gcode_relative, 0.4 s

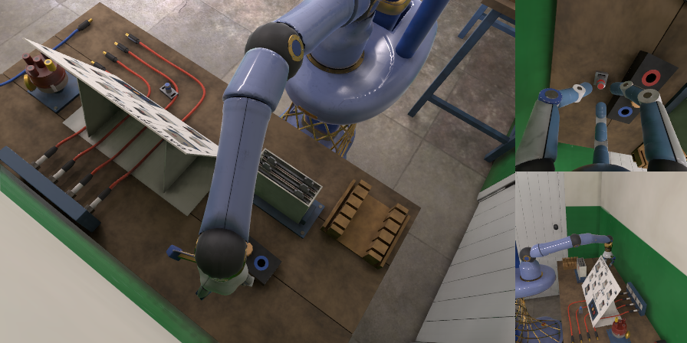R 682 118 870, 0 0 -100, -99 17 0, 32, tips 0 -24 146, 20 12 147, -21 12 147. Base. Camera 758 193 1629, -37 -19 -91, -58 81 7

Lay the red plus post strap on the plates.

G91 G1 X0.2 Y0.0 Z-6.0 A0.0 B0.0 C0.0 S31.9
